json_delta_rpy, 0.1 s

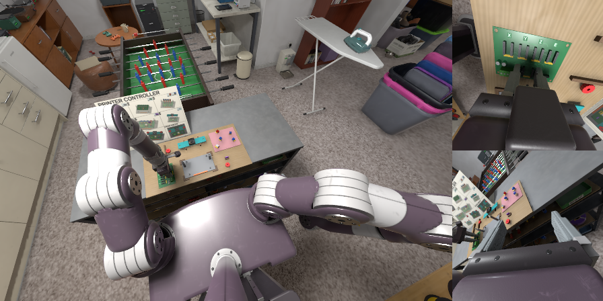R 163 -315 145, 90 2 -43, -18 -88 -43, 94. L 407 167 28, 0 0 -100, 100 0 0, 31. Base. Camera 4 -24 805, 48 -17 -86, -33 -94 0

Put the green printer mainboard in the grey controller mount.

{"left": {"rotation": {"roll": 0.0, "pitch": 0.0, "yaw": 0.3}}}
